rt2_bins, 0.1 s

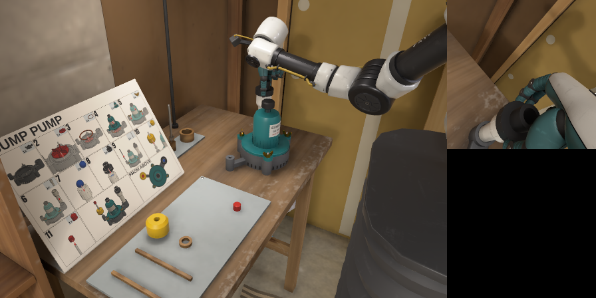R 473 -584 982, 1 0 -100, 19 -98 0, 50, tips 16 13 124, 24 78 125, 6 78 125, -10 43 56, -22 42 51. Base. Camera 175 445 1410, 34 -78 -52, -92 -40 0

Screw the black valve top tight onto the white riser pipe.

0 127 129 128 129 128 91 161 127 127 129 129 129 128 128 128 128 128 128 128 128 128 128 128 128 128
